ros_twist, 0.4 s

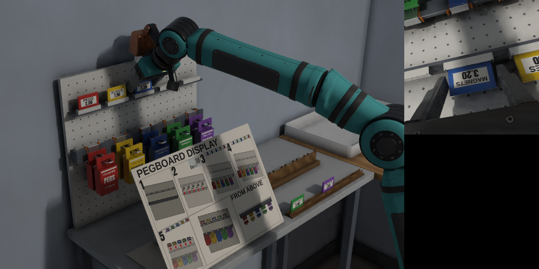R 855 350 1202, 70 11 -71, -15 99 0, 70. Camera -416 1041 1672, 75 -53 -40, -57 -82 0

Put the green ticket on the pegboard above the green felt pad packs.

twist: {linear: {x: -0.027, y: -0.004, z: 0.027}, angular: {x: 0.00, y: 0.00, z: 0.00}}
gripper: {position: 0.070}
